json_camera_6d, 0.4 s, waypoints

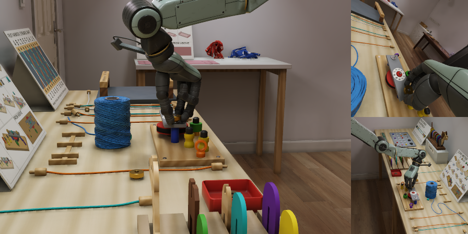R 0 -3 1128, -1 98 21, 69 -15 70, 19, tips 16 36 148, 32 75 149, 8 74 149, -13 51 68. Camera 318, 1 -98 -21
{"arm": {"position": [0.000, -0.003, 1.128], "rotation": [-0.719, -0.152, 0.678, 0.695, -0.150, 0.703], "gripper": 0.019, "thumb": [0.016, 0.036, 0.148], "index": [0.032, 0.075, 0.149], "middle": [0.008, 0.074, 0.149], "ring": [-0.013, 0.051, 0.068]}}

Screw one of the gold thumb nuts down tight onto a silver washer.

{"arm": {"position": [-0.001, -0.003, 1.129], "rotation": [-0.721, -0.152, 0.676, 0.693, -0.152, 0.705], "gripper": 0.021, "thumb": [0.016, 0.035, 0.148], "index": [0.031, 0.076, 0.149], "middle": [0.008, 0.075, 0.149], "ring": [-0.013, 0.051, 0.068]}}
